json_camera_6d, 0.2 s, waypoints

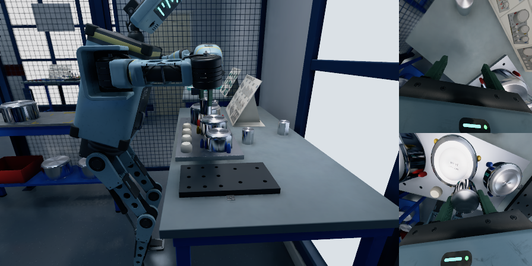R 29 -143 1016, 2 94 34, 55 27 -79, 55. L 8 -315 1492, 15 89 44, 60 27 -75, 80. Base. Camera 406, -1 -94 -34
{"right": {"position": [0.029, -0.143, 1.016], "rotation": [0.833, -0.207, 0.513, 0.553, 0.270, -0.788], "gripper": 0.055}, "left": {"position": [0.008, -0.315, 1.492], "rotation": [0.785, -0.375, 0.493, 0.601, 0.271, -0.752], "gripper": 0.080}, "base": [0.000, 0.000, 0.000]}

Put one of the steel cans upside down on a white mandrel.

{"right": {"position": [-0.007, -0.158, 1.052], "rotation": [0.785, -0.233, 0.574, 0.619, 0.255, -0.742], "gripper": 0.047}, "left": {"position": [0.008, -0.316, 1.492], "rotation": [0.785, -0.375, 0.492, 0.601, 0.271, -0.752], "gripper": 0.080}, "base": [0.000, 0.000, 0.000]}
